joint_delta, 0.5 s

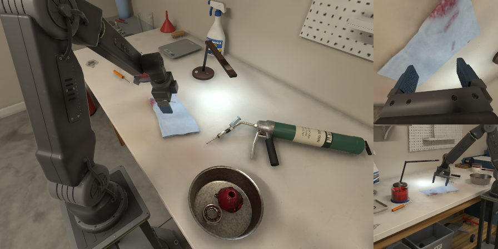R joints -41 15 122 -14 29 -82, 350 209 66, 26 7 -96, 68 70 24, 84. Camera 75 -297 530, 39 57 -72, 81 -59 -2

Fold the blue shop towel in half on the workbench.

R554575372621636150500
